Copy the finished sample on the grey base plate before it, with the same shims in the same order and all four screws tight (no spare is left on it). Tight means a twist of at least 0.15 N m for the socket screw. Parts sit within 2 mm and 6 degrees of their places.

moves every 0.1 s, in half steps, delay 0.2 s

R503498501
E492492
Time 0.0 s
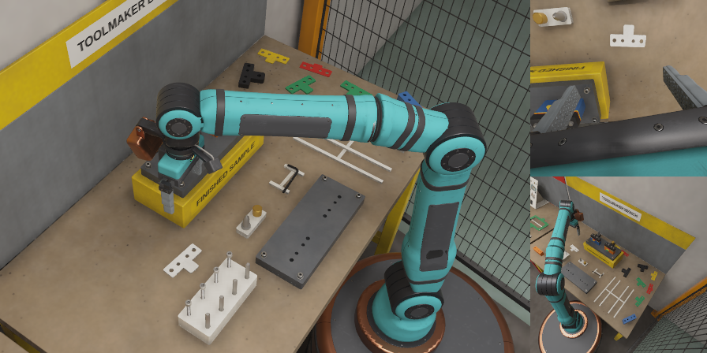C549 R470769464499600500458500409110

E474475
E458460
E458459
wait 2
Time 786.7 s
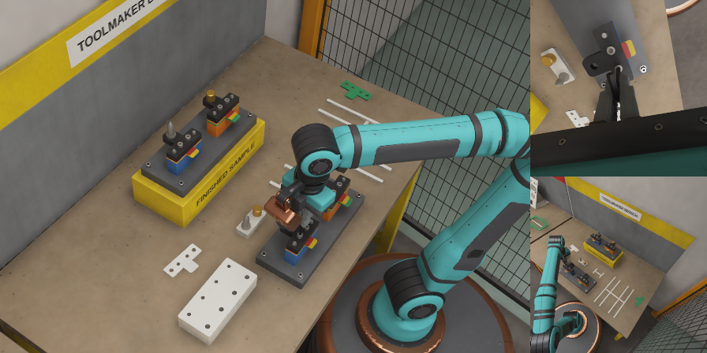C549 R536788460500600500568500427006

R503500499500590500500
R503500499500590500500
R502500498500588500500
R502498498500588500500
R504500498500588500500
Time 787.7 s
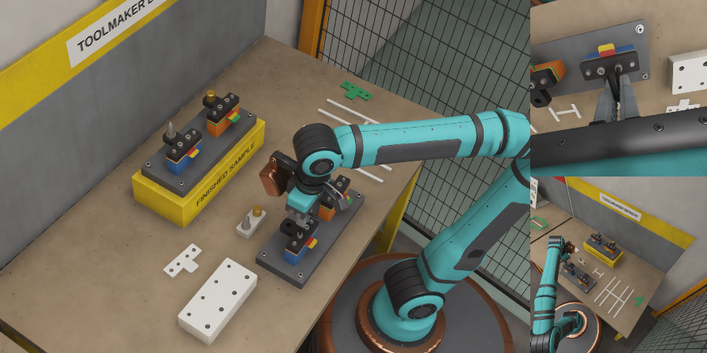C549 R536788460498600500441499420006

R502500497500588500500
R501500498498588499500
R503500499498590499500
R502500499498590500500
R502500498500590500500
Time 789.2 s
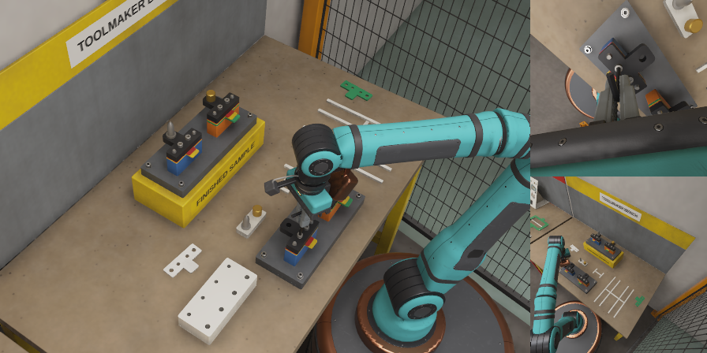C549 R536788460500600501456499590006

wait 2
R503496499
R503494499
R503490497
R503488497
R503488497
R503488497498492499500
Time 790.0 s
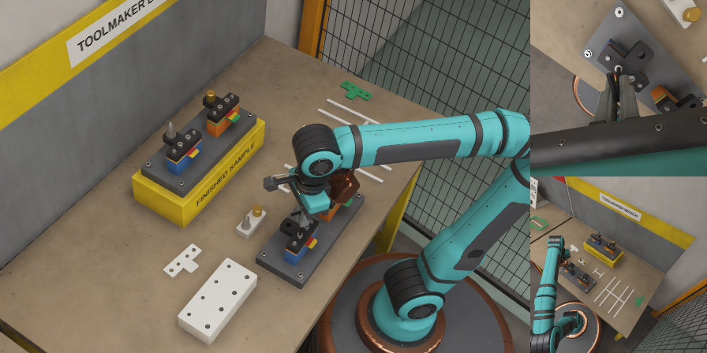C549 R536787460500600501463499593006

R503490499498454499500
R500494500498412499500
R502498501500382500500
R502498501500372500500
R503498500501370501500
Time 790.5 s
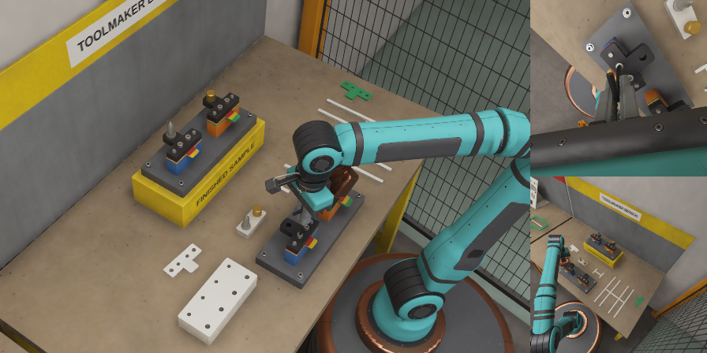C549 R536785460500600500442500582006

R502498499501368502500
R504500499501368502500
R504498499500368502500
R504498500500368502500
R502498499500368500500
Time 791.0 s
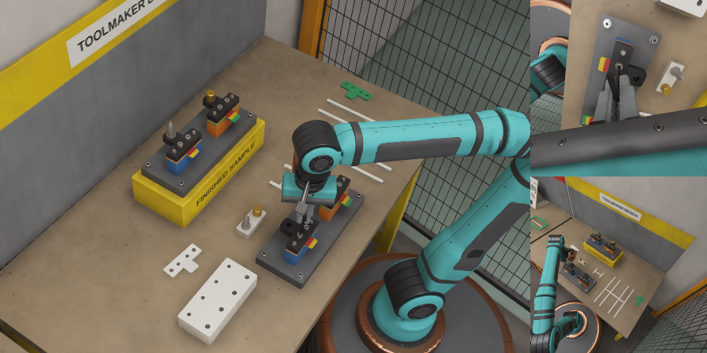C549 R536786460500600500400500495006

R501498498500368500500
R501498498500370500500
R503498500500370503500
R503498501499370503500
R502498499501368502500
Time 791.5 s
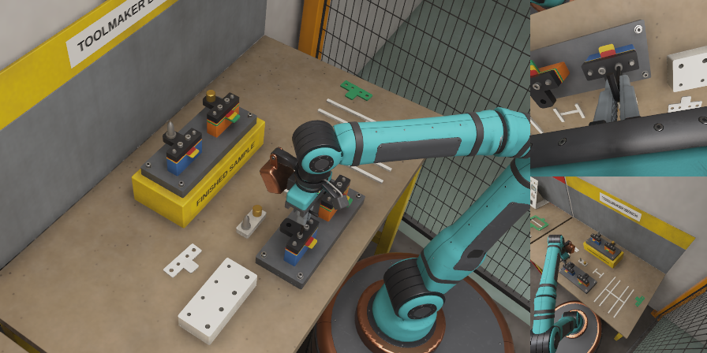C549 R536786460499600500452499413006

R498498500500368500500
R500498500500368500500
R501498498500368500500
R503498499500368500500
R501498498500368500500
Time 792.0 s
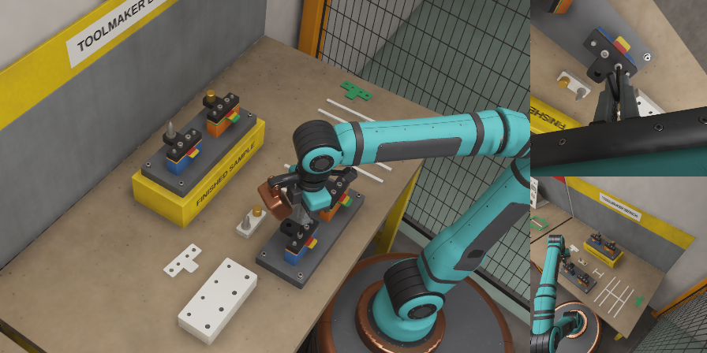C549 R536786460499600499549499413006

R502498499500368500500
R502498499500368500500
R502498500500368500500
R502498500500370500500
R500498500500370500500
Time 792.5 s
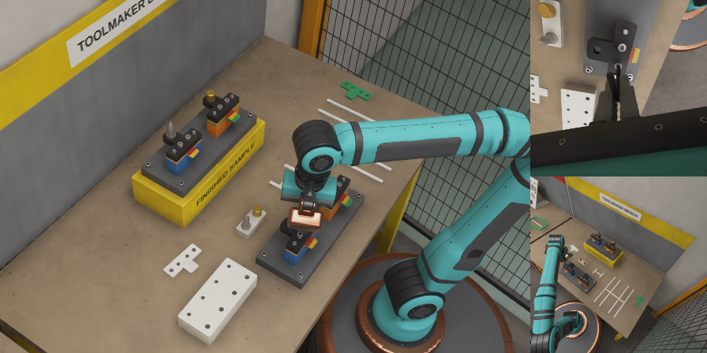C549 R536786460500600499600500496006

R503498499501376503500
R504498498504412505500
R503498497506456505500
hold
R502500499502498503500
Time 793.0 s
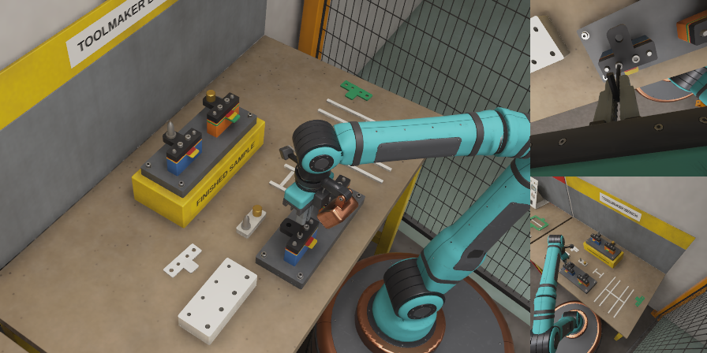C549 R536786460500600500563500578006

hold
hold
hold
hold
R501500502
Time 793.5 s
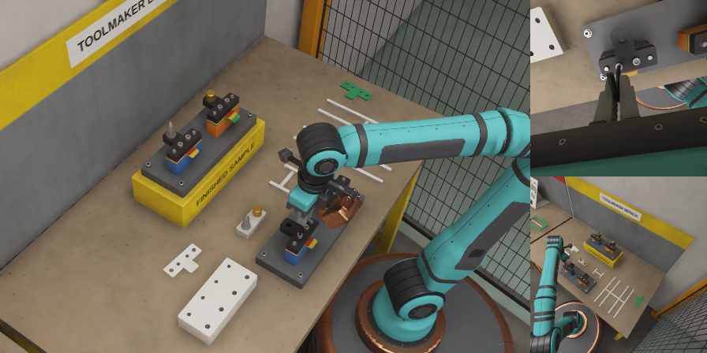C549 R536786460497600502558500581006

R501500502500498500500
R501502502
R501502502
R501502502
hold
R502502499
hold
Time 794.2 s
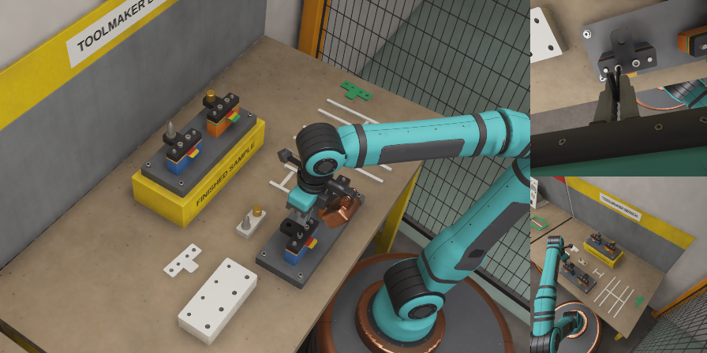C549 R536786460497600502557500582006

R502498499
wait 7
R502500499
hold
R502502499
hold
hold
hold
R502500499
R503500498
hold
R503502498
R503502498
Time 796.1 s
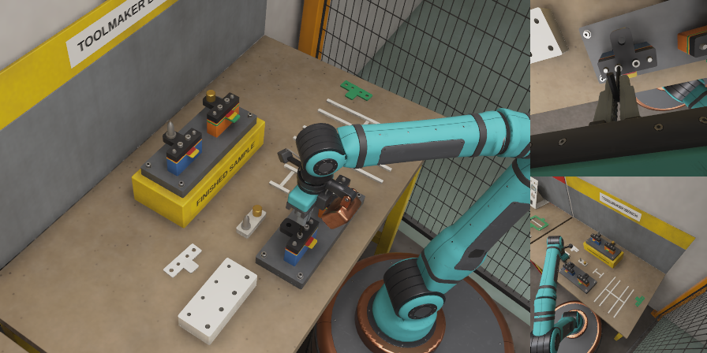C549 R536787460497600502558500582006

hold
R503500498
hold
R503498498
R503500498
hold
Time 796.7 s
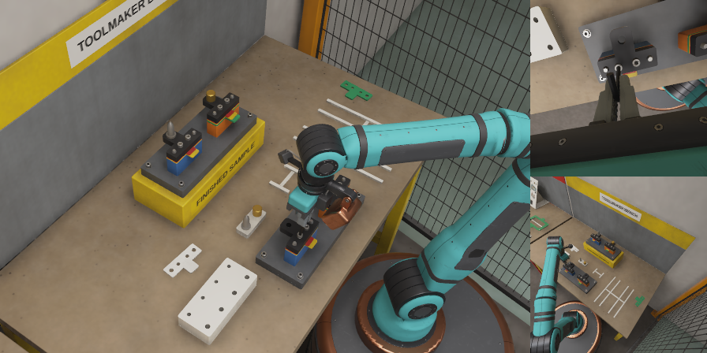C549 R536787460497600502558500582006

R502502499
hold
hold
hold
hold
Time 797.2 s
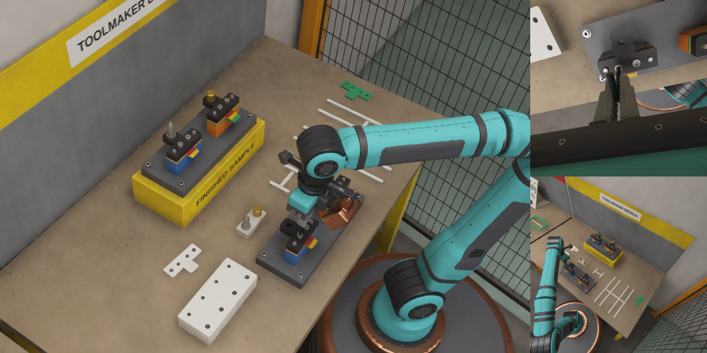C549 R536787460497600502558500582006

R503500498
R502500499499500498500
R502502499498500497500
hold
R502502499498500497500
R502502499
R500502500498500497500
R502502499
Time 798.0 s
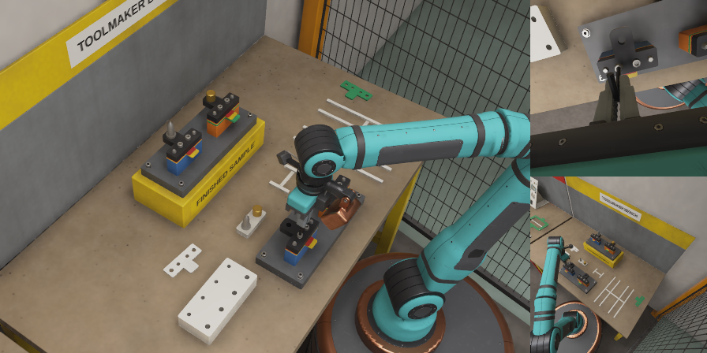C549 R536788460499600501558500582006

hold
hold
hold
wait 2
R502500499500510497500
R502500499499538498500
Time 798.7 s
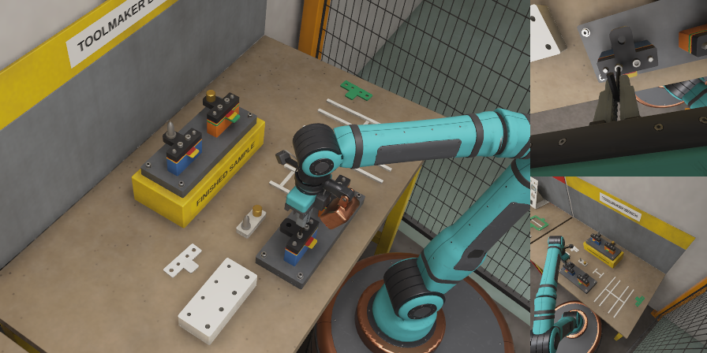C549 R536788460500600500558500582006

R502500499499566498500
R502500499500584500500
R501500499500590500500
R503500500500592500500
R503500499500592500500
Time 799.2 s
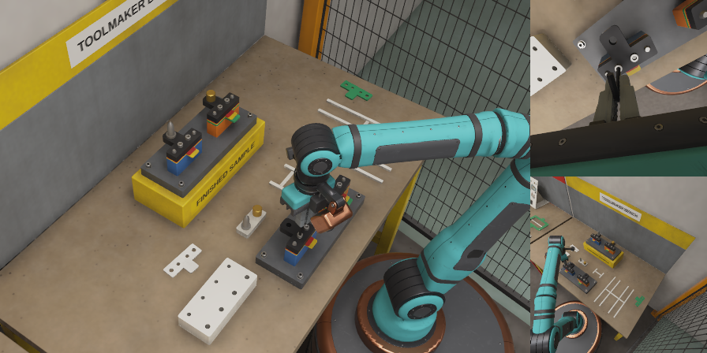C549 R536788460501600500584499554006

R503500499500592500500
R502498498500592500500
R502500500500590500500
R502500500500590500500
R502500500500590500500
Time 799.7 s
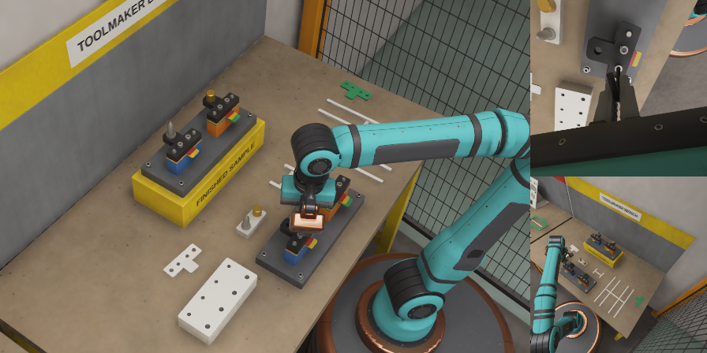C549 R536788460501600499599499486006

R502500499502592499500
R504498498503592501500
R504500499501592502500
R503500500500590500500
R503500500500590500500
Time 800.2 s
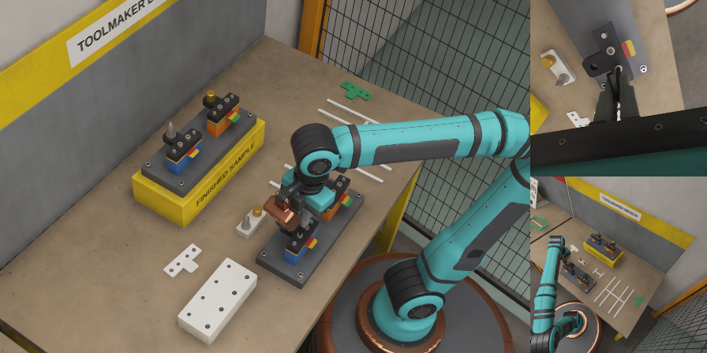C549 R536788460500600499567500426006

R503500499501590498500
R504498500500590500500
R504500499500590500500
R504500498500590500500
R502500498500590498500
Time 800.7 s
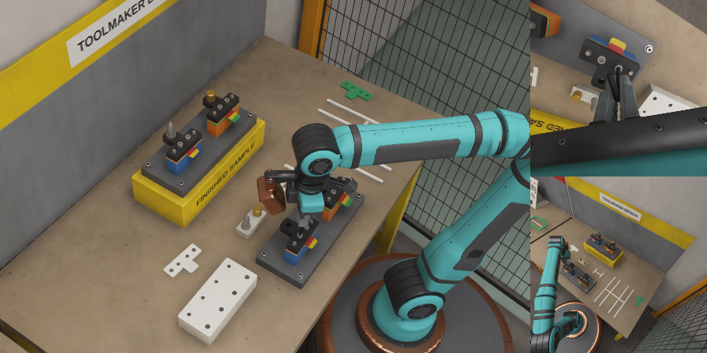C549 R536788460499600499503499400006

R502500500500590498500
R502500499499590498500
R504500498502590499500
R503500498502590499500
R503500497501590499500
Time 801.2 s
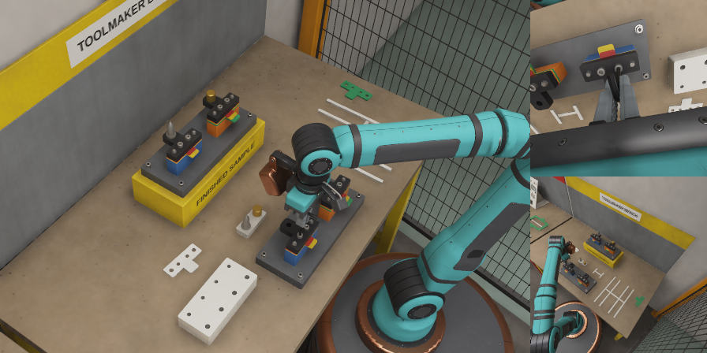C549 R536788460499600499438499421006

R503500500498590499500
R503500499498592499500
R503498499500592500500
R502500499501590498500
R502500498500590498500
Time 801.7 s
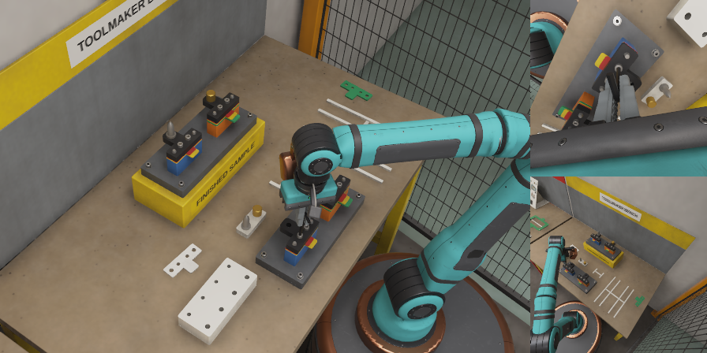C549 R536788460499600500402499480006

R502500498500590498500
R504500497500590500500
R504500499500590500500
R504500498500590500500
R502500499499590498500
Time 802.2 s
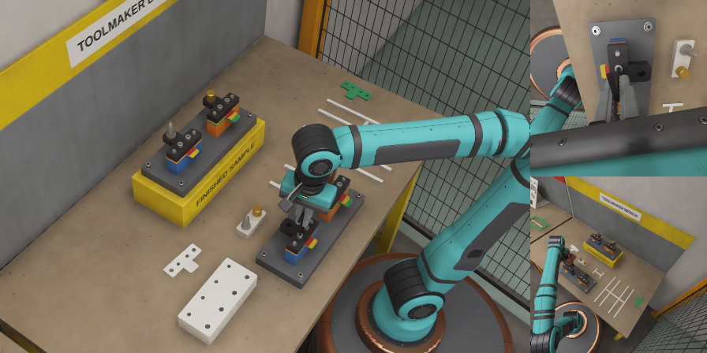C549 R536788460500600501412499548006

R502500499499590498500
R503500500499576499500
R504500498500548500500
hold
hold
